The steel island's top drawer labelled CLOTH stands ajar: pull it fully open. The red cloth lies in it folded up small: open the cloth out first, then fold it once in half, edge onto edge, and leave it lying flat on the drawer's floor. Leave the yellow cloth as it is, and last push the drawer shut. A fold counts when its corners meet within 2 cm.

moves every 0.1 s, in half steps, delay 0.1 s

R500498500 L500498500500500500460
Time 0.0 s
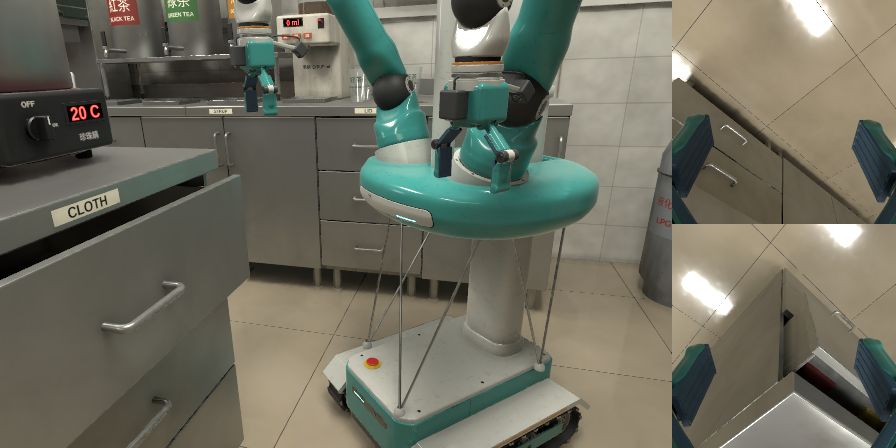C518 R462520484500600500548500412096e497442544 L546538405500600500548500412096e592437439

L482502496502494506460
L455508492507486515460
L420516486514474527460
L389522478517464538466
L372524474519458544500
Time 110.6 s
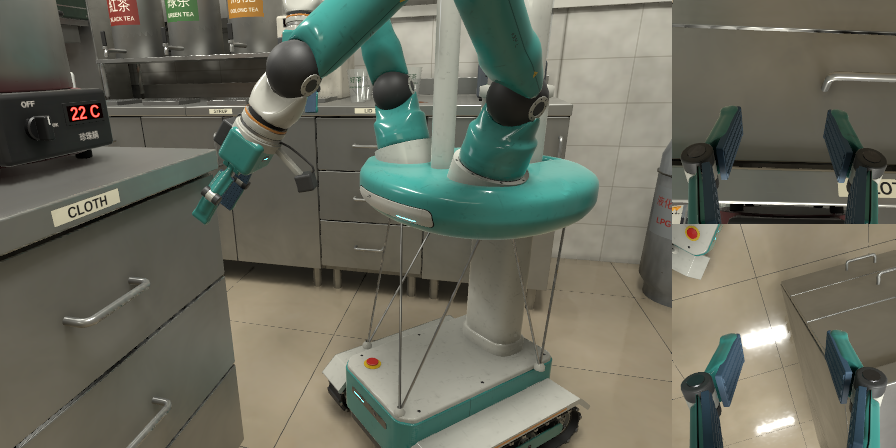C518 R484516479496599483455483412060e509435553 L455547413444581517472500404060e545460423

hold
hold
hold
hold
hold
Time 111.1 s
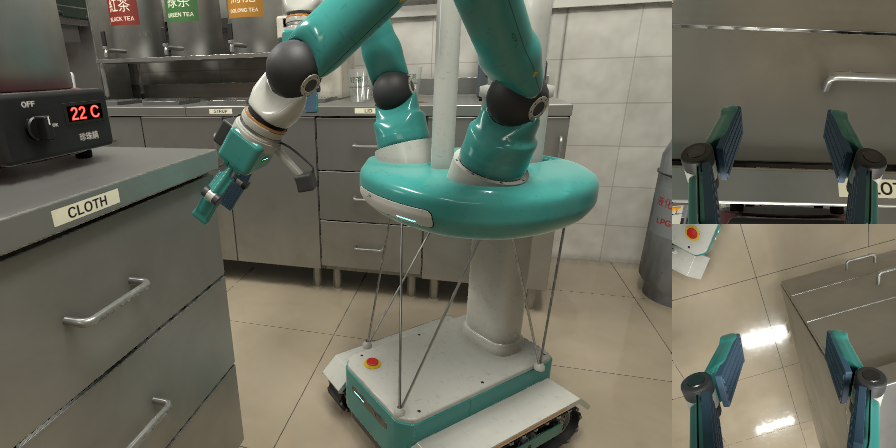C518 R484516479496599483455483412060e509435553 L455547414444581517472500404060e544460423

hold
hold
hold
hold
hold
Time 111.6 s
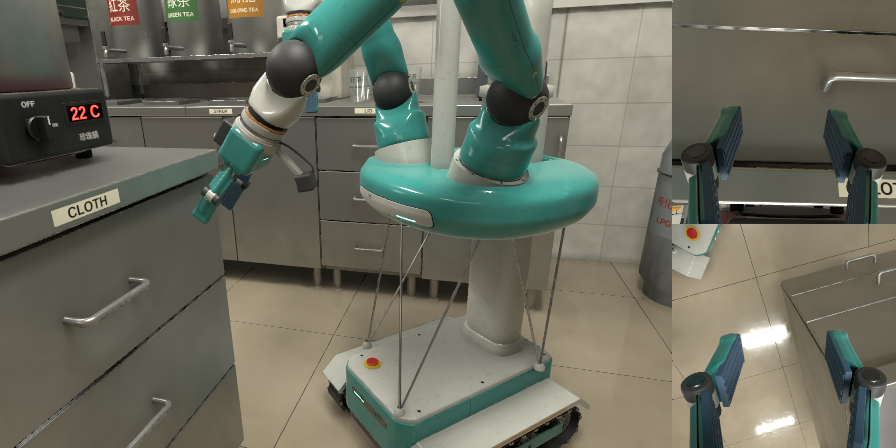C518 R484516479496599483455483412060e509435553 L455547414444581517472500404060e544460423

done
